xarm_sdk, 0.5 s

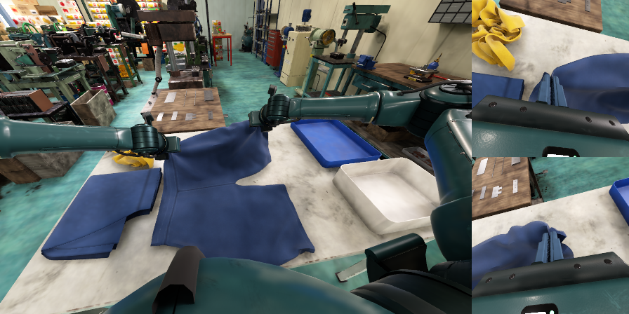R 628 -254 184, 76 -8 -65, -10 -99 0, 3. L 615 97 135, 70 -8 -71, -12 -99 -1, 4. Base. Head -15 42. Camera 110 -22 508, 72 -19 -67, -26 -97 0
right.set_servo_cartesian([627.7, -253.6, 184.2, -180.0, -49.7, -5.9])
right.set_gripper_position(25)
left.set_servo_cartesian([615.2, 96.9, 135.4, -179.0, -44.9, -7.6])
left.set_gripper_position(34)
base.move(0.0, 0.0, 0.0)
head.move(-15.0, 42.1)

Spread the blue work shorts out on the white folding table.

right.set_servo_cartesian([572.5, -247.6, 213.1, -179.9, -53.2, -5.9])
right.set_gripper_position(20)
left.set_servo_cartesian([576.8, 100.9, 154.0, -178.9, -50.2, -7.7])
left.set_gripper_position(0)
base.move(0.0, 0.1, 0.0)
